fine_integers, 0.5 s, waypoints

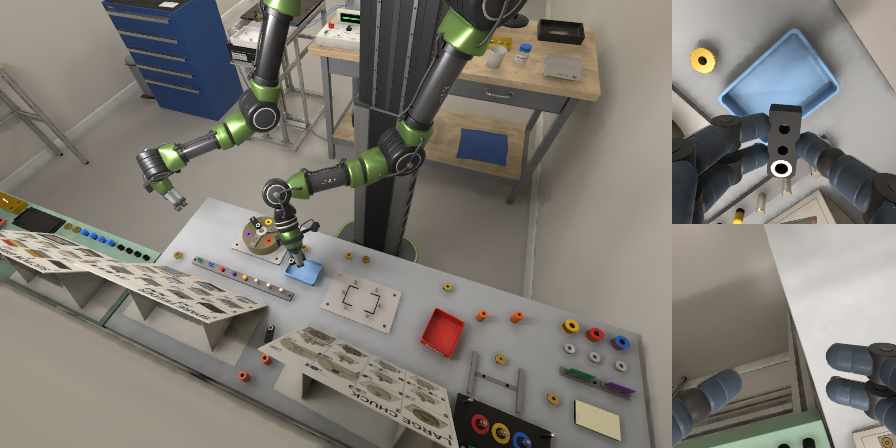R 486 -554 951, 0 0 -100, 9 100 0, 50, tips 0 -34 131, 12 33 132, -12 33 132. L 462 -37 963, 0 1 -100, 62 78 1, 15, tips 0 16 144, 12 -17 145, -12 -16 146. Base. Camera 798 337 1808, -48 -32 -81, -50 86 -4
48614,-55379,95110,1350,31377,27,4981,0,-3407,13075,1152,3298,13191,-1152,3271,13193,46180,-3740,96271,10375,29638,145,1540,0,1609,14431,1152,-1675,14544,-1151,-1606,14607,0,0,0

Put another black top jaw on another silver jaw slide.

48605,-55359,95121,1349,31376,25,5034,0,-3452,13103,1152,3327,13199,-1151,3338,13203,41313,-15980,95770,13187,28530,117,58,0,821,14166,1151,-950,14294,-1152,-795,14323,12,-5,-1
